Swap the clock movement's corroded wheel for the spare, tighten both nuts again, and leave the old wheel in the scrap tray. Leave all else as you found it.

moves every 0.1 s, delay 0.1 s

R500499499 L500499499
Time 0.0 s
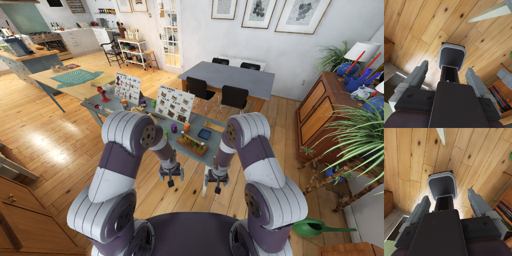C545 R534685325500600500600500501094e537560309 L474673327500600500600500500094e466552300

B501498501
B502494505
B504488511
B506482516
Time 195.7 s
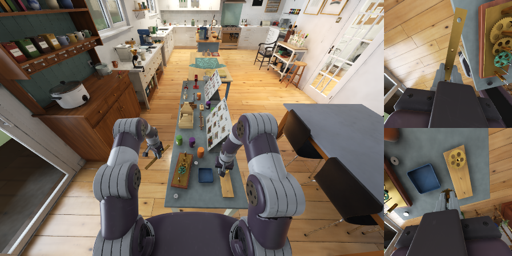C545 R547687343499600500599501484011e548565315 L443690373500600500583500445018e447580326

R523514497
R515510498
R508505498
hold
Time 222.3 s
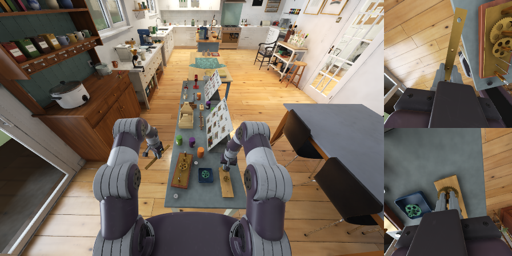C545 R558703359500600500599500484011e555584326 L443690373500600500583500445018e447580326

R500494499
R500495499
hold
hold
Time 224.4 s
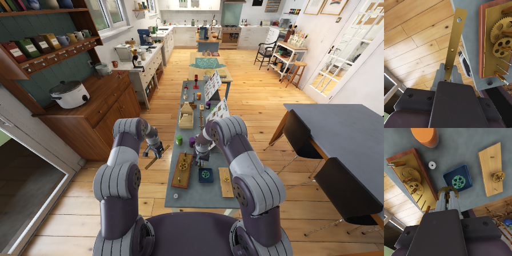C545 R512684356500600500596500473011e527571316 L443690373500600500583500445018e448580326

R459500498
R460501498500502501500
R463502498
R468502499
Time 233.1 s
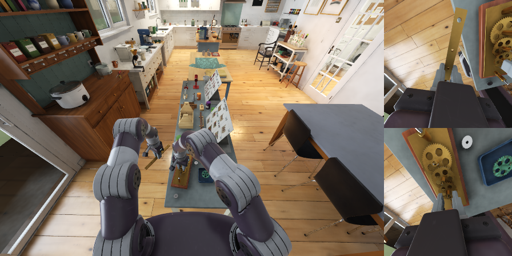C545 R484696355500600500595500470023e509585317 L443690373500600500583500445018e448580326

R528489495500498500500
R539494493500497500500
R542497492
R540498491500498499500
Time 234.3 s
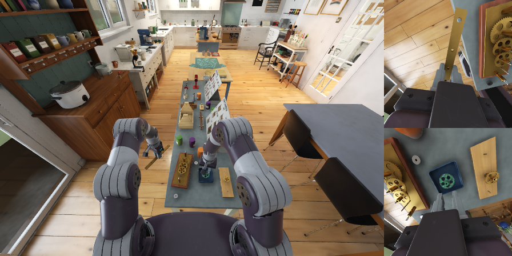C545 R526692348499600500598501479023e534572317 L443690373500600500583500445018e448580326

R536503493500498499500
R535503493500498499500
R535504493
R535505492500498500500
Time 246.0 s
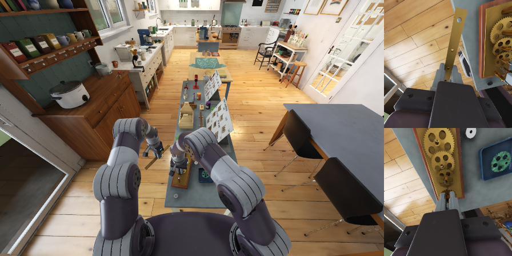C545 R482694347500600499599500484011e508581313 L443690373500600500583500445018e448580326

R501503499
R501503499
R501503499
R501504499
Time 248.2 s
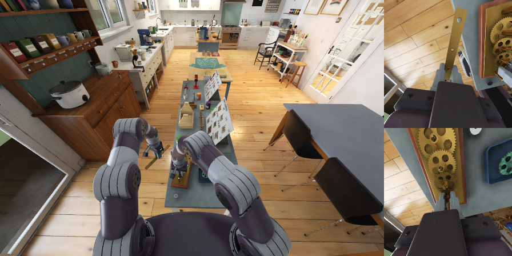C545 R482702347500600499599500484025e506587315 L443690373500600500583500445018e448580326

hold
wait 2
R501494499
R501488499
R501478499
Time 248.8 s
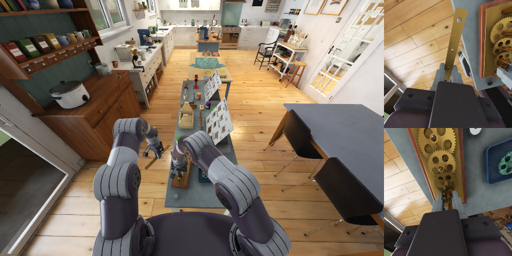C545 R483701347500600499599500484023e507587315 L443690373500600500583500445018e448580326

R503472498
R509474495500499500500
R518481492500498500500
R529488487500497500500
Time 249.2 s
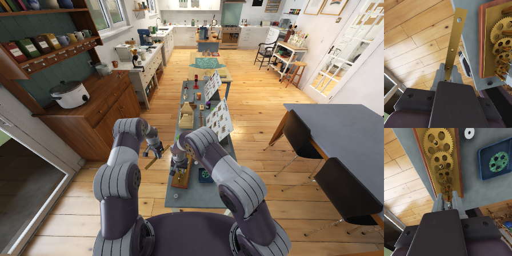C545 R484691347500600500599500484023e509579312 L443690373500600500583500445018e448580326

R538492482500497500506
R541495481500497500500
R539497482500497499514
R537499483500497499500 L505498498500498500500
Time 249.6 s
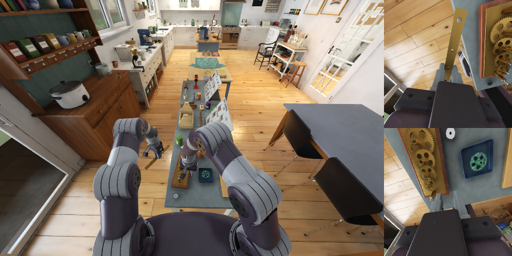C545 R498688341499600500599501489029e517570309 L443690373500600499583500445018e448580326

R537500483500497499513 L510498497500496500500
R537500483499497500500 L517499494500494500500
R536500483499496500513 L523499493500492500500
R536500483500496499500 L529499492500491500500
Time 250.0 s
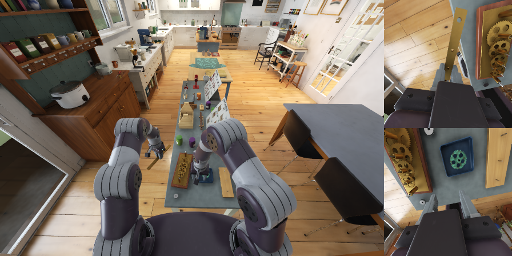C545 R513687334499600500600501493055e526566308 L447690372500600499586500449018e450580326

R535499483500497499513 L531499491500490500500
R532499485500497499500 L532499491500490500500
R528499486500497499513 L533500491500490500500
R521499489 L532500491500491499500
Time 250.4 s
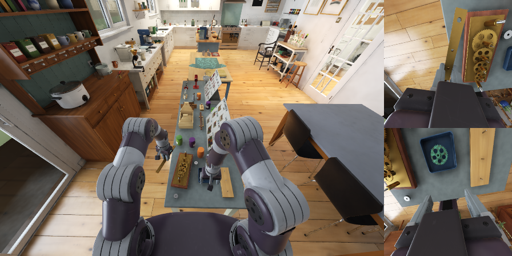C545 R527687327500600500600500498081e534563307 L459690369499600499593500463018e457579325

R514499492500499500500 L532500491500491499500
R507500495 L531500491500492499500
L531501491500493500500
L528502492500494500500
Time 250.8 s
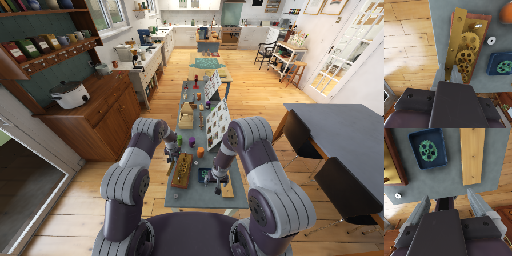C545 R534687324499600500600501500094e538562306 L473691365500600499597500475018e465578324

R500499500 L524504493500495500500
L518503495500497499500
L512501496500498499500
L506499498
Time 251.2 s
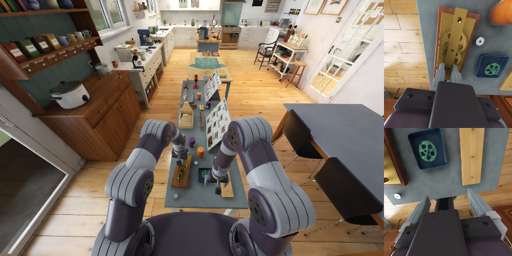C545 R534687324500600500600500500094e538562307 L483693363500600499598500483018e472580323

hold
hold
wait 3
R499499499 L499499499
hold
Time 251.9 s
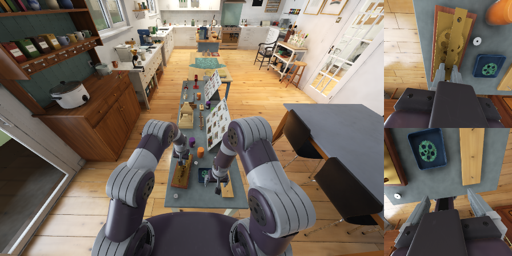C545 R534687324500600500600500500094e538562307 L484693363500600499599500483018e473580323

hold
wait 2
L499499499
L499500499500499500500
L499501499
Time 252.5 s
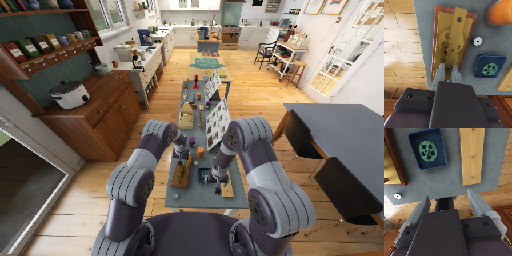C545 R533687324500600500600500500094e537562307 L484693363500600499599500484018e472580323

L500501499
L500500499
L500500499
L500501499
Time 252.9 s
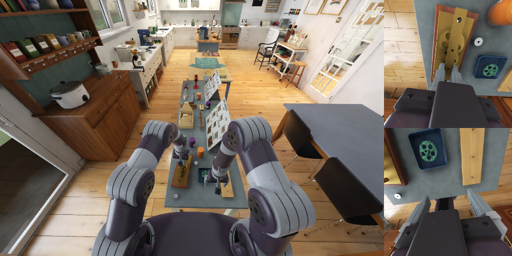C545 R533687324500600500600500500094e537562307 L484694363500600499599500484018e473581323

L500501499
L500501499
L499501499
L499501499
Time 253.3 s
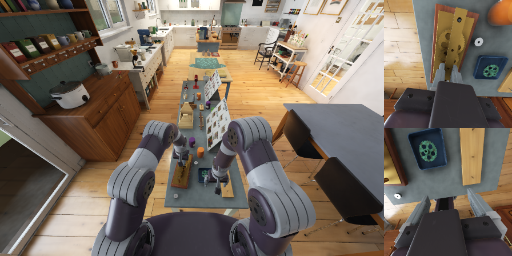C545 R533687325500600500600500500094e537562307 L484695363500600499599500484018e473581324

L500501498
L500501498
L500501499
hold
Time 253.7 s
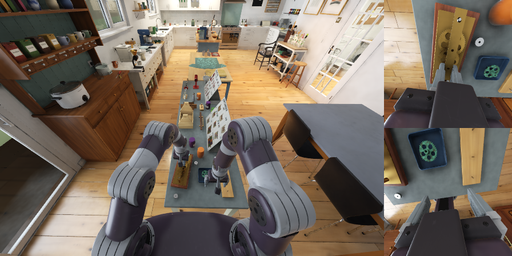C545 R533687324500600500600500500094e537562307 L484696362500600499599500484018e473582324

L499500499
L499501499
L499502499
hold
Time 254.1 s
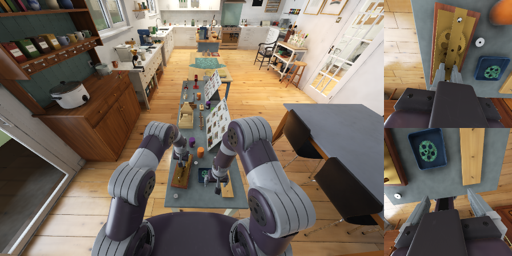C545 R533687324500600500600500500094e537562307 L484697363500600499599500484018e473583324

L499501499
L499501499
L499501499
L500501499
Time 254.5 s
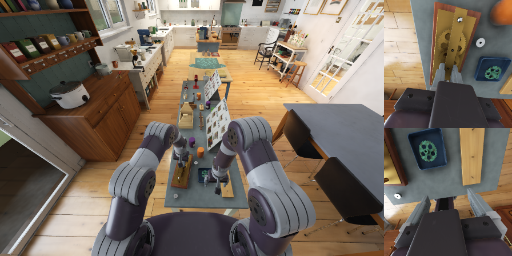C545 R533687325500600500600500500094e537562307 L484698363500600499599500484018e473584325

L500501499
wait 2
L499499499
hold
L499500499
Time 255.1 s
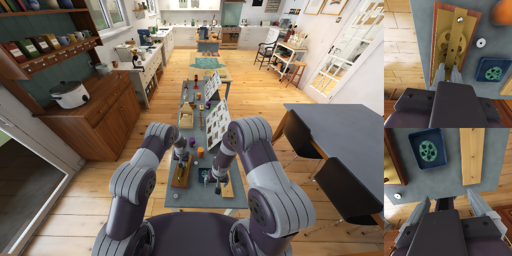C545 R533687324500600500600500500094e537562307 L484699363500600499599500484018e473584325

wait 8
L500499499
hold
hold
hold
L499499499500500500515
L499499499500500500510
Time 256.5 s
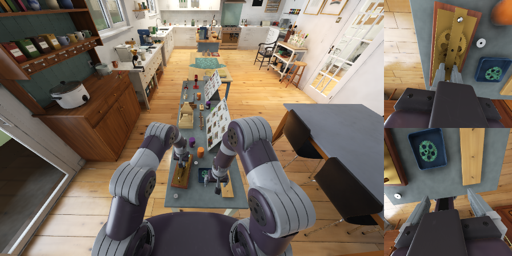C545 R533687325500600500600500500094e537562307 L484699363500600499599500484018e473584325

hold
hold
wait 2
L500495499
L500491499
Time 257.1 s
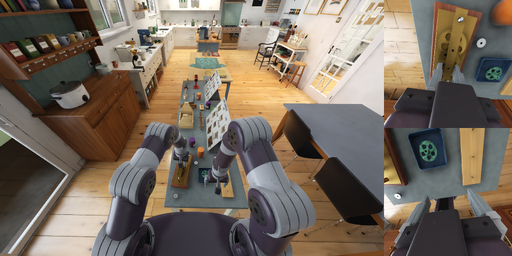C545 R533687325500600500600500500094e537562307 L484699363500600499599500484028e473584325

L500486499500499500500
L500484499500498500500
L502485500500494500500
L503488501500490500500
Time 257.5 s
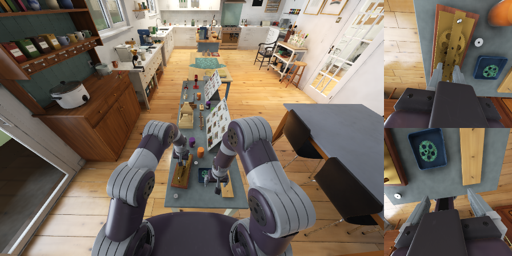C545 R533687324500600500600500500094e537562307 L484694363500600500599500486028e472580323

L505490502500486500500
L507493503500483500500
L509495504500482500500
L509497504500482500504
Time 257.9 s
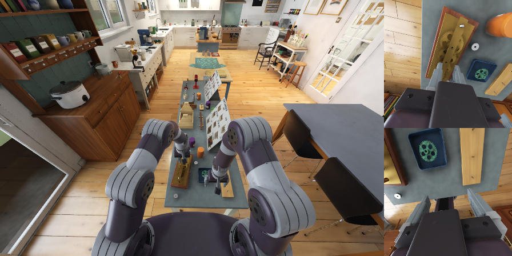C545 R533687325500600500600500500094e537562307 L486690364500600500600500505028e473578322

L509498504500483500500
L509499504500484500500
L510500504500485500500
L511501505500485500500
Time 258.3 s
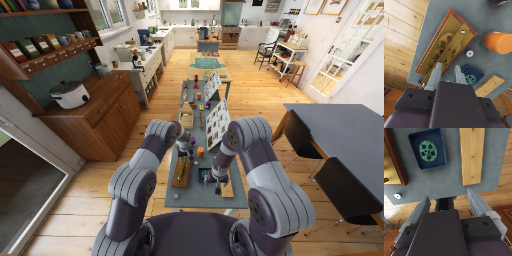C545 R533687325500600500600500500094e537562307 L490689366500600499595500530032e475580323

L512500505501485500500
L512500505500485500500
L511500505500485500500
L511501505500484499505
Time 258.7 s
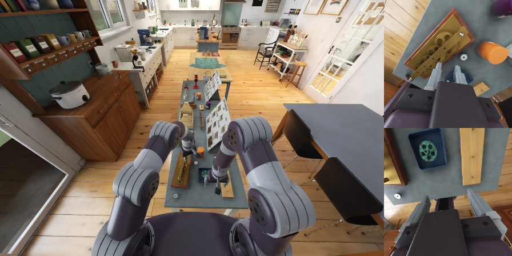C545 R533687324500600500600500500094e537562307 L495690369500600499586501551032e478582324

L511501505501484499500
L511501505501485500500
L510501504501485500500
L509502504500485500500
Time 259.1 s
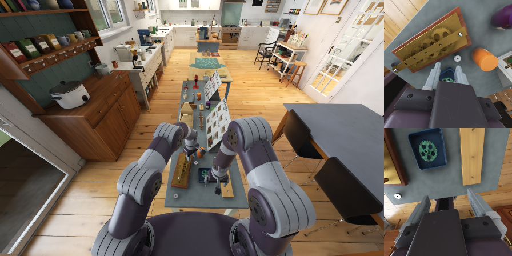C545 R533687324500600500600500500094e537562307 L500691371500600499572500569037e481585325

L509504504500484500500
L509506504500484500503
L509508504501484499500
L508511504501484499497
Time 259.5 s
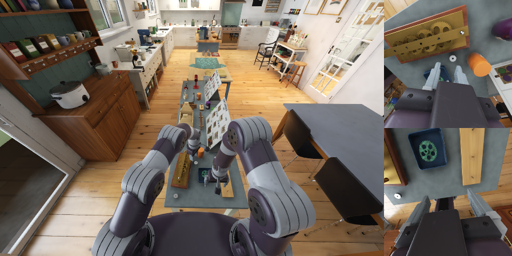C545 R533687325500600500600500500094e537562307 L504693373500600499554501584038e483590326

L507515503500484500500
L506516503500485500500
L504518502501486500500
L503519501501488500500
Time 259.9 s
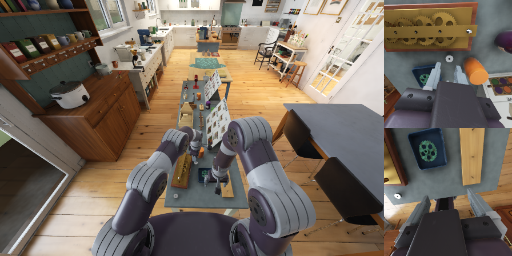C545 R533687325500600500600500500094e537562307 L507699375500600499533501594035e485596327

L501521500501491500500
L500521500501493499500
L499517500500495499500
L499511499500497500500
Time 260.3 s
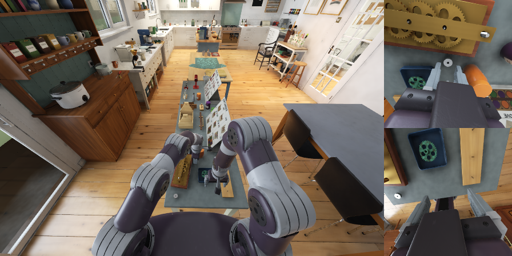C545 R533687324500600500600500500094e537562307 L508708376500600500519500598035e486604329

L500505499
L500501499
hold
hold
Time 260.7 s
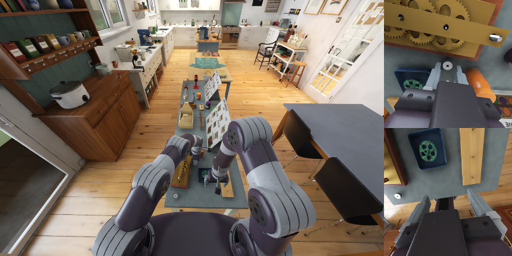C545 R533687324500600500600500500094e537562306 L508711376500600500516500599035e486607329

L499504499
L499510498
L500512498
L500511498
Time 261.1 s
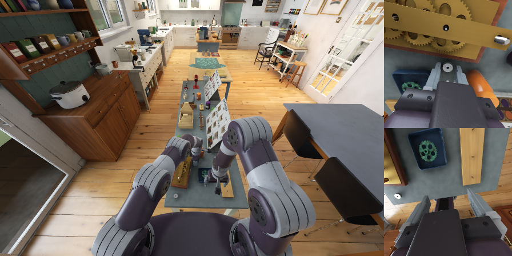C545 R533687325500600500600500500094e537562307 L508714376500600499516501599035e486609329

L500506499
L499502499
hold
hold
hold
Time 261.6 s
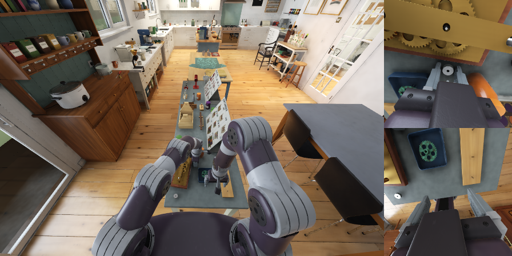C545 R533687324500600500600500500094e537562307 L508717375500600500516500599035e486612329

L500499500500500500483
hold
hold
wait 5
L499494499
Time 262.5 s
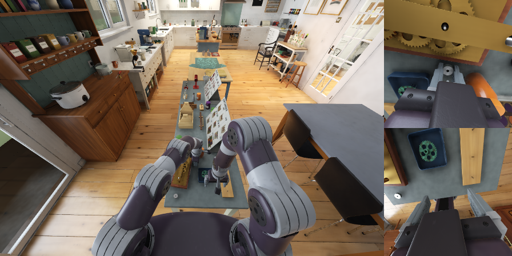C545 R533687324500600500600500500094e537562307 L508717376500600500516500599024e486612329

L500489499500499500500
L500481499500498500500
L499475498500496500500
L498468499500491500500
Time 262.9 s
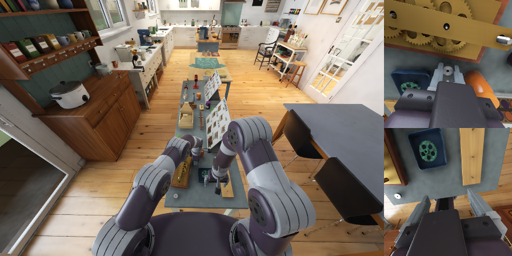C545 R533687324500600500600500500094e537562306 L508713376500600500515500599024e486608329

L498465500500486500500
L497468501500484500500
L496474502500483500500
L493479504499483500500
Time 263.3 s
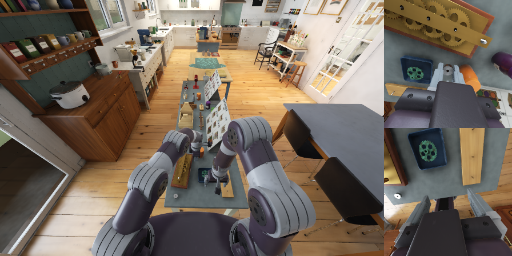C545 R533687324500600500600500500094e537562307 L507700376500600500497500600024e485597327

L490482506500482500500
L487485508500482500500
L485487508500482500500
L484490508500482500500
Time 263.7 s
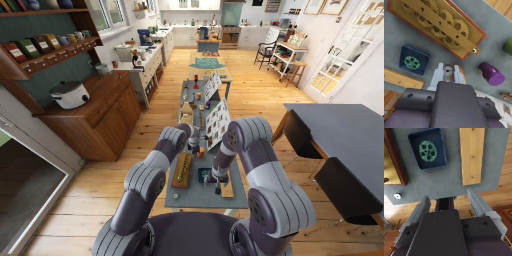C545 R533687324500600500600500500094e537562307 L503692379501600500471500596024e482592327

L484493508500482500500
L485496508500482500500
L485498508500482501500
L485500507500482501500
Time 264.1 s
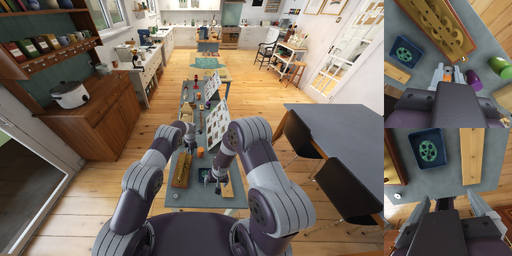C545 R533687324500600500600500500094e537562307 L497689383501600500447501585024e478591329

L485501507500482500500
L486501506501484500500
L488502505501486500500
L491502504500489500500
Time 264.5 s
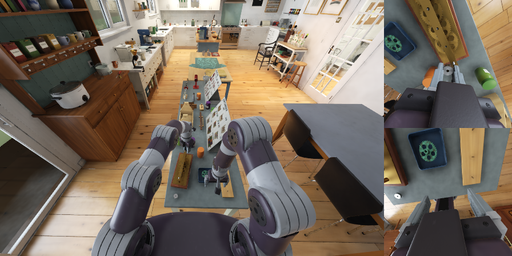C545 R533687324500600500600500500094e537562306 L491690386500600500427500568024e475593331

L494502502500493500500
L497500501
hold
hold
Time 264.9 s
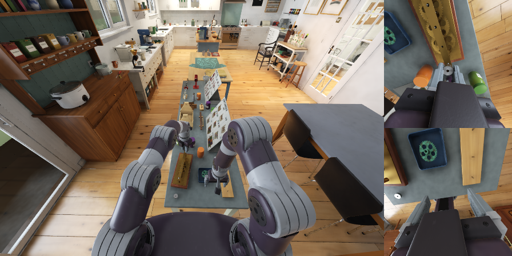C545 R533687324500600500600500500094e537562306 L488691387500600500420500560024e473594331

hold
L499500499
L499502500
L500502500
L500502499
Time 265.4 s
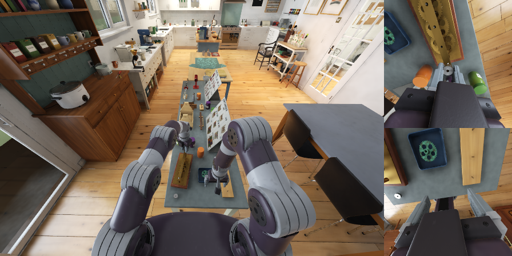C545 R533687324500600500600500500094e537562307 L488692388500600500420500560024e473595332

hold
hold
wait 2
L500500499
hold
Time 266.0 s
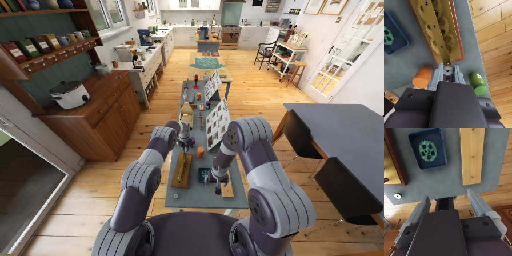C545 R533687324500600500600500500094e537562307 L488692388500600500420500560024e473596332

L500500499
L500500499
L500500499
L500500499
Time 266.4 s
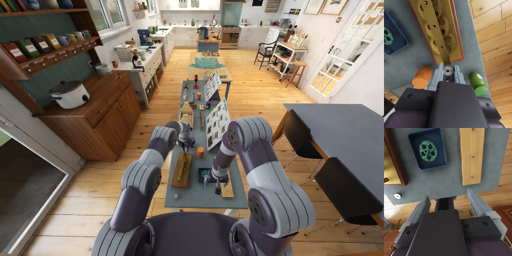C545 R533687324500600500600500500094e537562306 L488693388500600500420500560024e473596332

L500500499
L500501499
hold
L500499499
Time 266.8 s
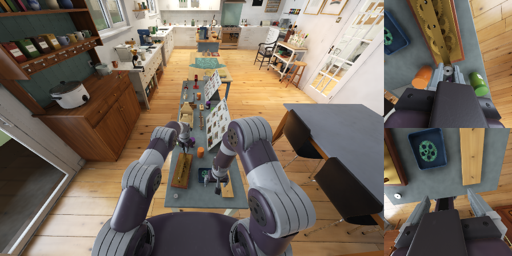C545 R533687324500600500600500500094e537562306 L488693388500600500420500560024e473597332

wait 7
L499500499
hold
L500501499
hold
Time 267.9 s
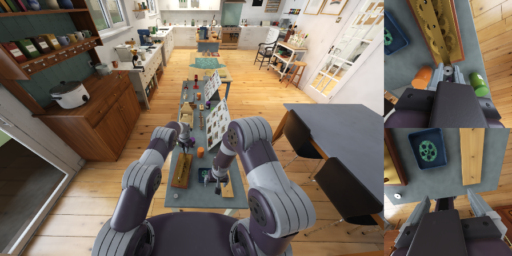C545 R533687324500600500600500500094e537562307 L488693388500600500420500560024e473597332

L500501499
L499500499500503500500
L499500499500509500500
L500500499500515500500
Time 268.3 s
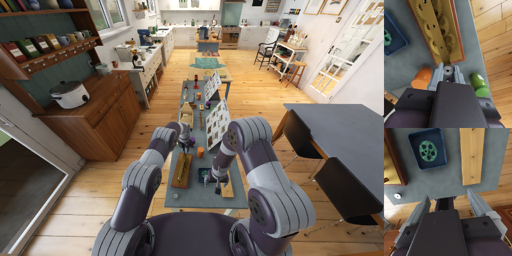C545 R533687324500600500600500500094e537562307 L488694388500600500421500561024e473597332

L500500499500520500500
L500500499500526500500
L500500499501530500500
L500500499501532500500
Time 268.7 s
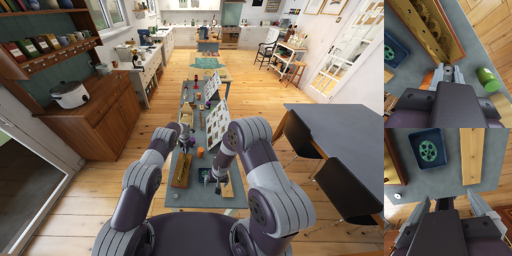C545 R533687324500600500600500500094e537562307 L488695388500600500441500581024e473598332

L500500499500533500500
L500501499500533500500
L500500499500533500500
L499500499500533500500
